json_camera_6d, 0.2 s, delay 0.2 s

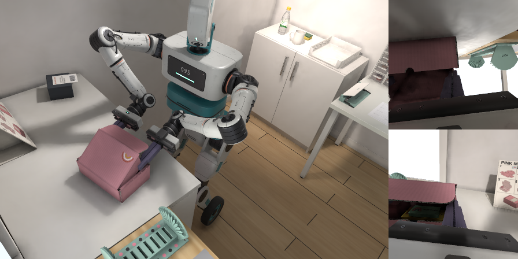R -362 44 1206, -60 65 -46, -79 -43 44, 2. L -202 132 1131, -56 67 -49, 83 46 -32, 2. Base. Camera 973, 10 -74 -67
{"right": {"position": [-0.362, 0.044, 1.206], "rotation": [-0.084, -0.632, -0.771, -0.792, -0.427, 0.437], "gripper": 0.002}, "left": {"position": [-0.202, 0.132, 1.131], "rotation": [-0.015, 0.579, 0.815, 0.828, 0.464, -0.315], "gripper": 0.002}, "base": [0.000, 0.000, 0.000]}

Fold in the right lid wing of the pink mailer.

{"right": {"position": [-0.362, 0.045, 1.206], "rotation": [-0.082, -0.631, -0.771, -0.792, -0.429, 0.435], "gripper": 0.018}, "left": {"position": [-0.202, 0.133, 1.132], "rotation": [-0.015, 0.577, 0.817, 0.829, 0.464, -0.313], "gripper": 0.000}, "base": [0.000, 0.000, 0.000]}
